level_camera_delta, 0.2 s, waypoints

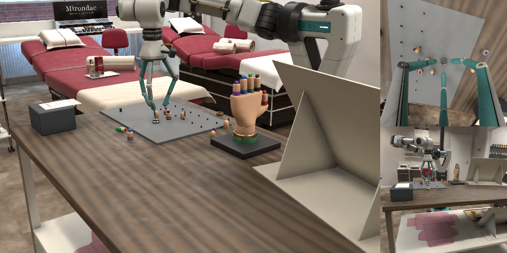R -114 353 1232, 1 100 0, -94 1 -33, 42, tips 0 -27 200, 24 14 199, -23 13 200. Base. Camera 1285, -1 33 94, 100 2 0

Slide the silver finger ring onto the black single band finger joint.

R497527501500500500501t500500500i500500500m500500500 B500500500
